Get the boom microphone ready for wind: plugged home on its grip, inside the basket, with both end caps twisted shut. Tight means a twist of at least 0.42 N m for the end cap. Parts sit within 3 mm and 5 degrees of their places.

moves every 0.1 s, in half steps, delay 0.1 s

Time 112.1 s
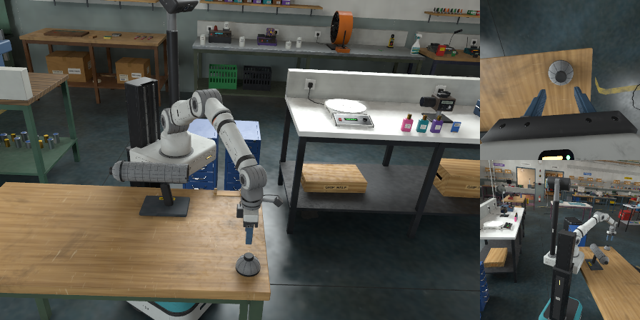C527 R517702497499600501501501400055e474612572

R500548497
R499538501
R499530501
R501516501
hold
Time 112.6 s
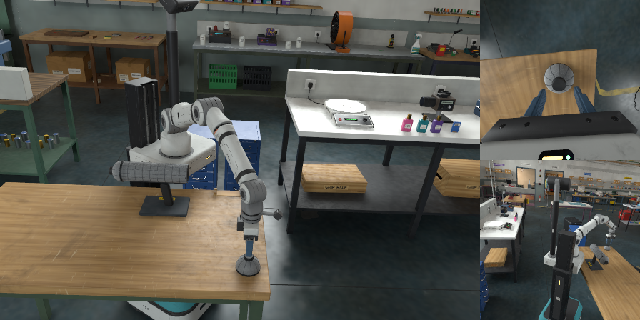C527 R517714496499600501501501400055e476618570

hold
hold
R499504501500500500489
R500510503
R503516503
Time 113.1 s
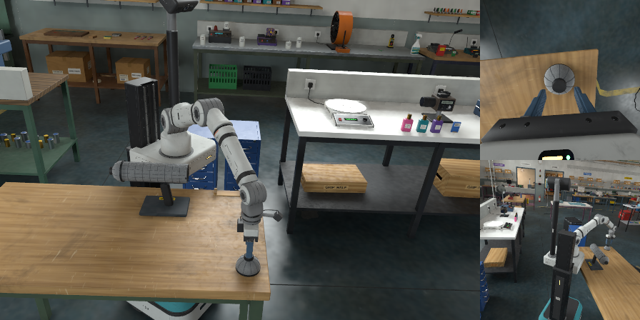C527 R517715496499600501501501400052e476618570

R504518502
R503520503
R500522503
R499522501
R500520500
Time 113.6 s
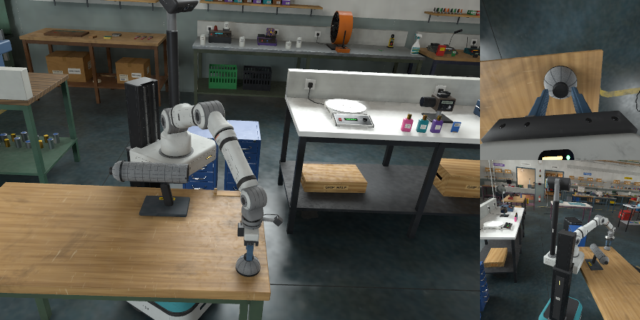C527 R518720497499600501501501400044e477620569

R500516500
R501512501
hold
hold
hold
